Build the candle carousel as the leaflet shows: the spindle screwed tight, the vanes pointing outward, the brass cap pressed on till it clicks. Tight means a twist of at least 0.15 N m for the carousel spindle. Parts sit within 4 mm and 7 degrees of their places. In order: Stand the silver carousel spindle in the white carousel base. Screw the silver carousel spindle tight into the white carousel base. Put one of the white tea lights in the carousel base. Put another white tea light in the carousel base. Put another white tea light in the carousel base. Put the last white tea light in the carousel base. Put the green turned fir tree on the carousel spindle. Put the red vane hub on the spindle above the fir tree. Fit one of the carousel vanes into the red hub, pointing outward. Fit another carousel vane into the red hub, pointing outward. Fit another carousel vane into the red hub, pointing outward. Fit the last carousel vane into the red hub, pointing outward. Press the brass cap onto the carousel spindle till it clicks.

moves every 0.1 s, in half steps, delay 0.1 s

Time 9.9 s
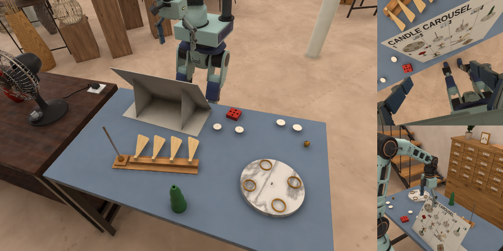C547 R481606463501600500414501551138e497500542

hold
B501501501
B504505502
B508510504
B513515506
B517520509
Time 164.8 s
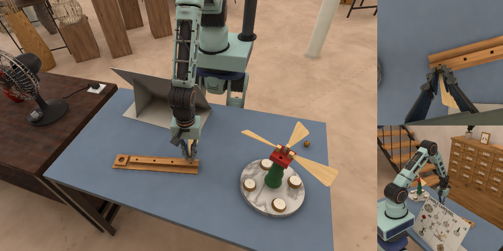C547 R489668374500600496401501513012e505528428

R500482500502500500500
hold
hold
hold
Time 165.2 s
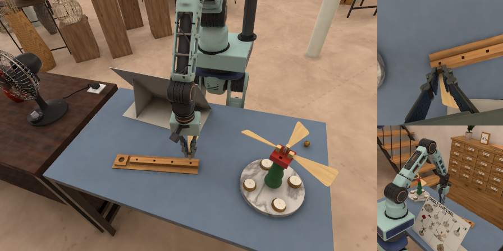C547 R489666374500600496401501513012e505527429

R506496497500496500500
R515490493500488500500
R525482486500476498500
R538474479500464498500e507494507
R549464472500450496500e509492507
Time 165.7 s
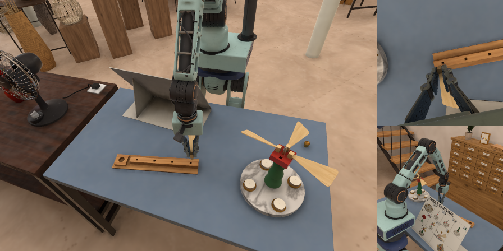C547 R494663371502600497400501496012e506526430

R559456467502440496500
R564452464502436496500
R566450462503434494500
R566450464505434494500
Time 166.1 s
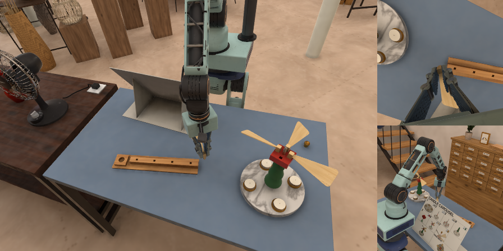C547 R506654364505600499410504456012e508525431

R564450464504434496500
R564452460504432496500
R562452459504434496500
R562454463504434498500
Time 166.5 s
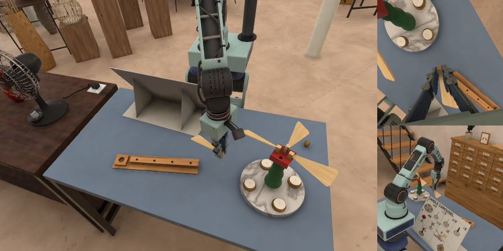C547 R520643356506600506443509418012e510528427

R563454466504434498500
R567456468504434500500
R571456468504434500500
R577458471504432500500
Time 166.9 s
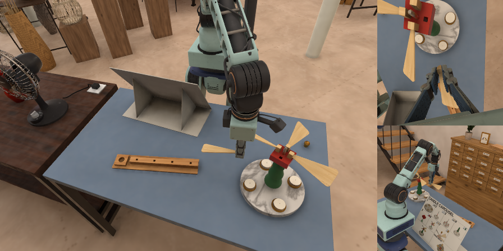C547 R536631348502599512496512401012e516534421

R579462475504434500500
R576468479504436502500
R570474482504436502500
R558484485504444502500
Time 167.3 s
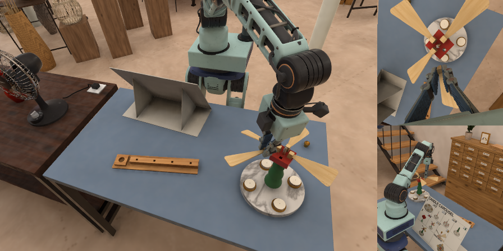C547 R552624343494599515544516412012e527544416

R543492490502454502500
R527498494500466502500
R512502497500480502500
R504504498500490500500
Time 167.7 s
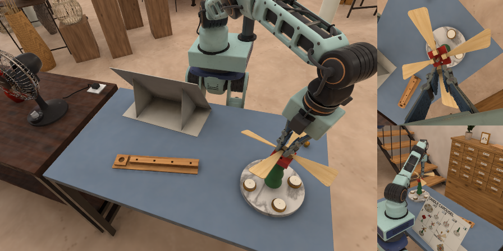C547 R559623342488598513565518426012e533548414

hold
hold
R500498500
R500500500
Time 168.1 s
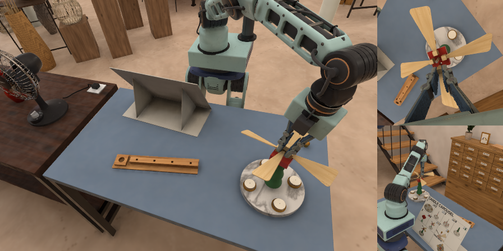C547 R559623342488598513566518427012e533548414

R500508500498500502500
R502516502498498504500
R502518502498498504500
R502516500
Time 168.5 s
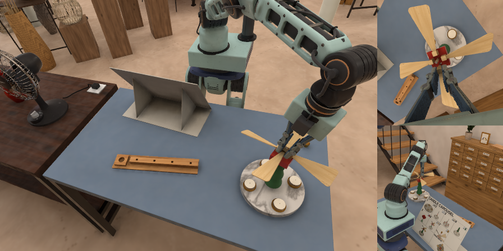C547 R559626342486598512567518428012e534548414

R500512500
R500510500
R502506502500498500500
R504502504500490500500
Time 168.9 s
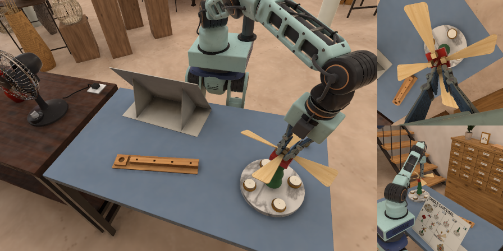C547 R559628342486598511567518428012e534548414

R508502501500472500500
R508502499500458498500
R500502500493474489500
R491502505486500481500
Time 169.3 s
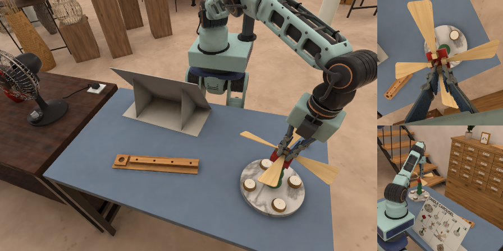C547 R560628342485599508581517443012e531544416

R487504507486518479500
R489504505489524485500
R496502502495516493500
R498500502498506498500
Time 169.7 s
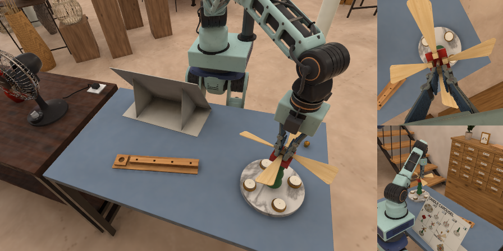C547 R558629343498600499574501433012e523535421

hold
hold
R498502498502500500500
R498506498
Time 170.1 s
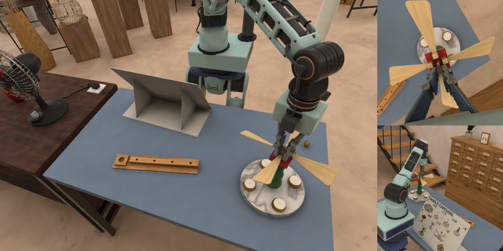C547 R558629343498600499574501432012e523535421

R500510498502500498500
R500510500502500498514
R500506500500500500510
hold
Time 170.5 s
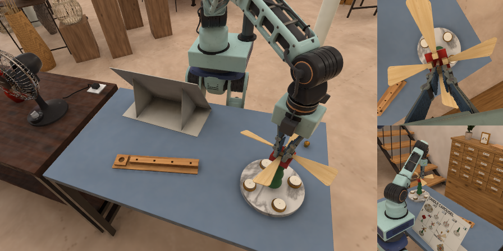C547 R558631343499600501574501432015e523536420

hold
R500498500
R498488500
R498474500
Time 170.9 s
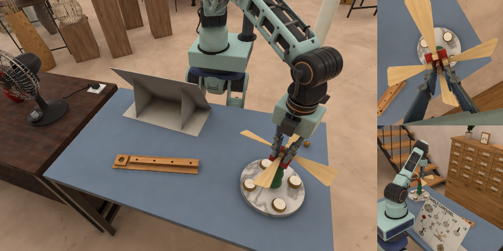C547 R558630343499600500574501432022e523536420

R502460500500504500500
R506454503500508500500
R521460508500520500500
R539470516502532500500
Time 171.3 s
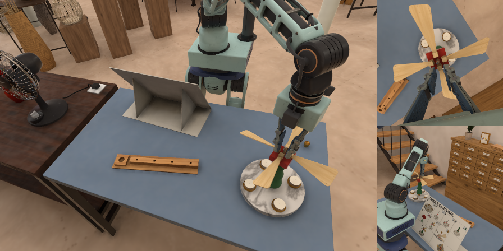C547 R560621344499600500568501427022e524533423

R564486526502542500500
R583500536500550500500
R597512541500552500500
R596522543500552500522
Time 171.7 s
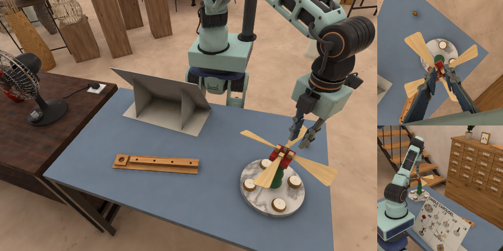C547 R574620350499600501543501410022e534531425

R593538543500552500500
R586550546500554500500
R574562551500554498500
R561572556500554498500
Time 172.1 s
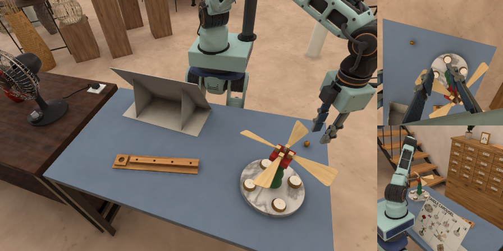C547 R594629360499600501504501400044e545533427

R545580556498552500500
R537588560498552500500
R529590561500550498500
R522588562500548498500
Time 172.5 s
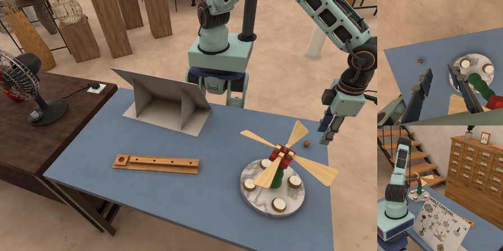C547 R604650374500600501461501408044e553534430

R520586564500548500500
R520584562500546500500
R513574553500540500500
R508562543500534500500
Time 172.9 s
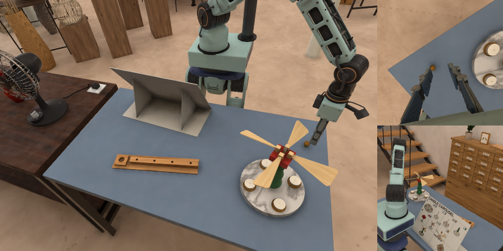C547 R608668387500600501433500426044e562537432

R506540527500522498500
R503526514500512500500
R499512506500506500500
hold
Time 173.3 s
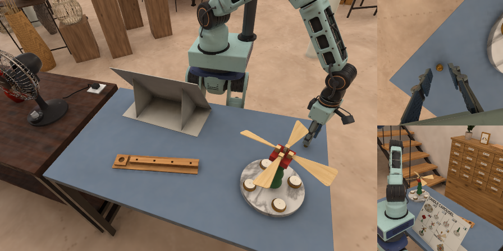C547 R608674391500600500424500435044e565540433

hold
hold
R500506500
R500514502
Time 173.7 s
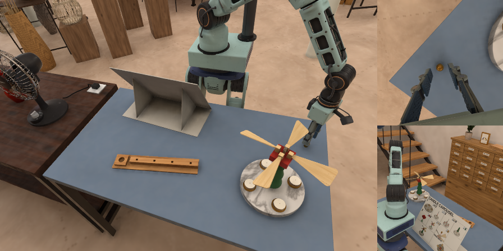C547 R608675391500600500424501435044e565540433

R500526502
R500532502500500500489
R500528502
R500520500
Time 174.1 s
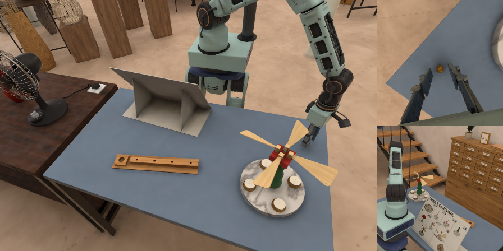C547 R608680392500600501424501435035e567543431

hold
hold
hold
R500500500500500500467
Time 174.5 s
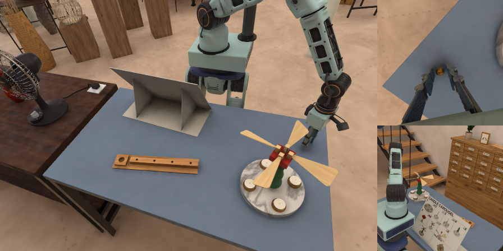C547 R608682392500600501424501435033e567544431

hold
hold
hold
hold
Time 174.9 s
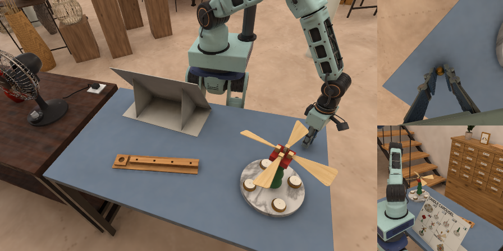C547 R608682391500600501424501435021e567544431

hold
R500496502
R500488502
R500474500
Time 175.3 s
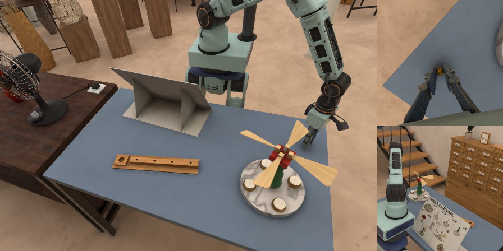C547 R608681392500600500424501435021e567543431

R500460500
R500458502
R500468502
R500482500
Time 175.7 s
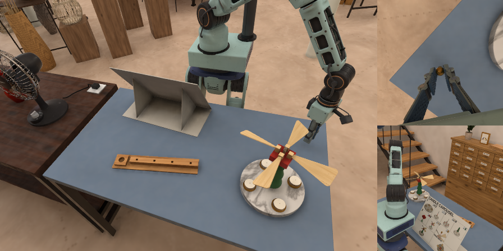C547 R608673392501600500424501435021e565538434

hold
hold
hold
R499490492
R495478484
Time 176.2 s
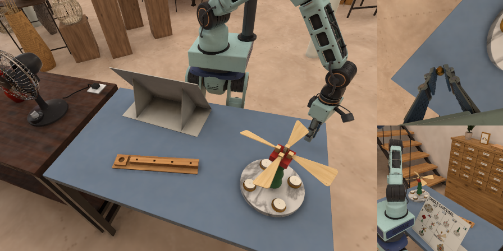C547 R608671391500600501424501435021e564537434

R493456471500502500500
R488438459
R484424450500502500500
R485416442500502500500
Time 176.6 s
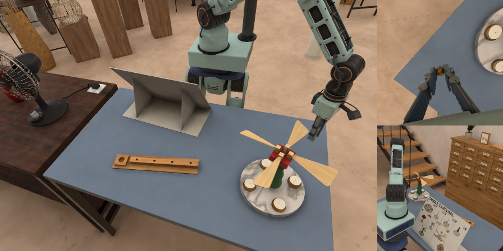C547 R606659383500600500423501436021e559533434

R485414442500504500500
R483414444
R481412446500504500500
R474414449
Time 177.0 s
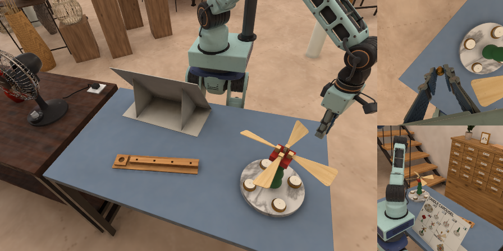C547 R601637369501600500421501438021e554530434

R456424450500504502500
R436438450500504502500
R420454451
R410460450500502500500
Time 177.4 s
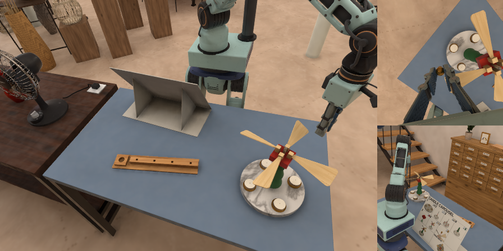C547 R589625360500600500420500440021e547528432

R406468453
R408474455500502500500
R415482460
R425490467500502502500
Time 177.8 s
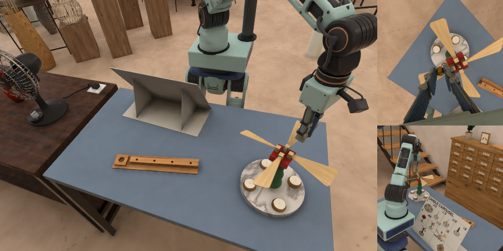C547 R569619350501600501420501441021e538527429

R450498477500502502500
R473502488500502500500
R488502495
R496500498
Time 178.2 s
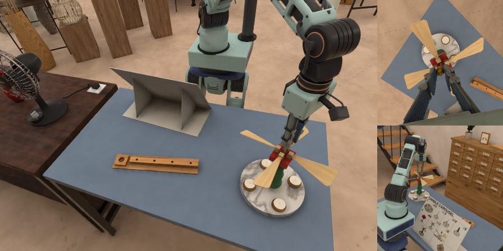C547 R562619347501600501419501442021e535528428

hold
hold
R500504500
R500510500
R500514500498500500500
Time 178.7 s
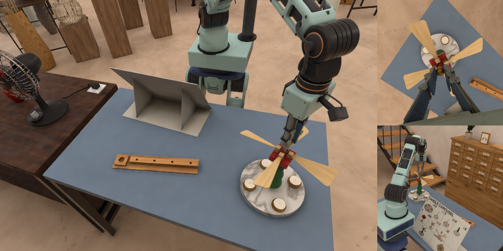C547 R562620347500600501419501442021e535529428

R498512498
R498510500
R498510500
hold
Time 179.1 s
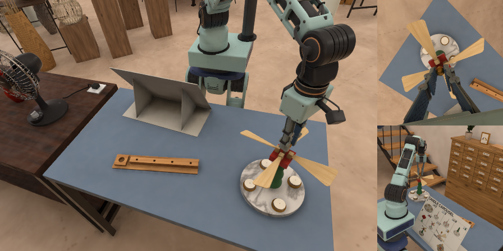C547 R562623347500600500419500442021e535529427

hold
hold
R500506498
R500510498
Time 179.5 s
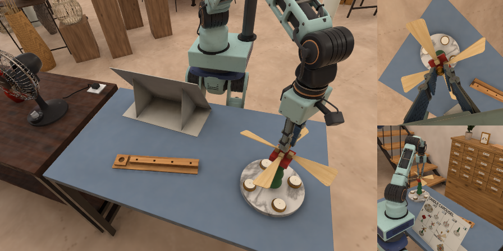C547 R562624347500600500419500442021e535529427

R500512500
R500512500
R500514500
R500518500
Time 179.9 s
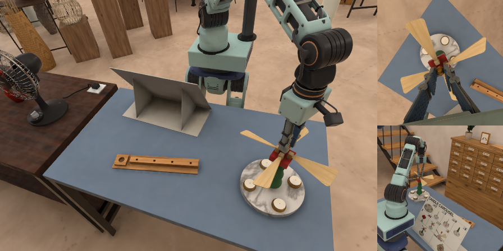C547 R562624347501600499419500442021e535529427

hold
hold
R500506498
R500500500
R500498500
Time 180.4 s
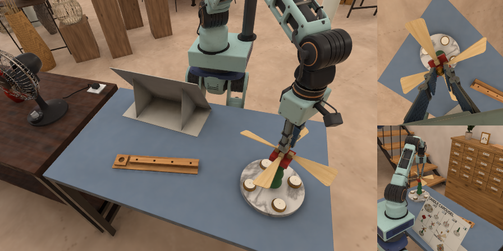C547 R562624347501600500419500442021e535529427

hold
hold
R500498500500500500518
hold
hold
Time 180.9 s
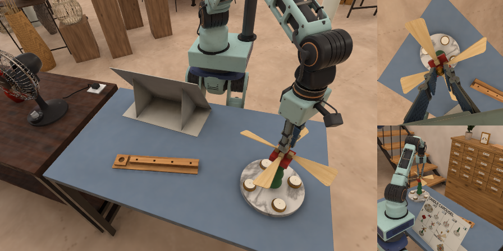C547 R562624347500600499419500442025e535529427

R500500500
hold
hold
R500494500
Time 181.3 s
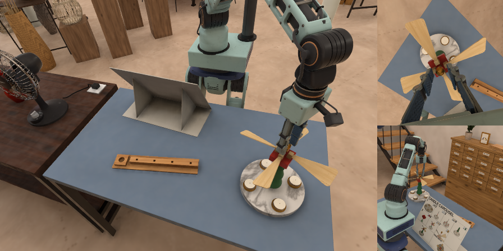C547 R562624347500600500419500442039e535529427

R500482500
R499464506
R497448514
R491436531500500500522
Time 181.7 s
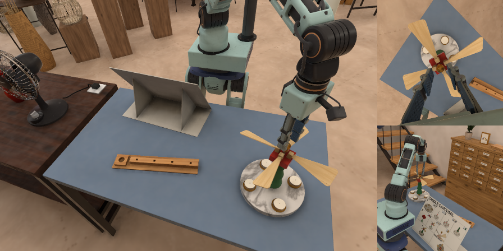C547 R561615349500600499419500442039e534526430

R485428555
R482426569
R482430569
R485446553
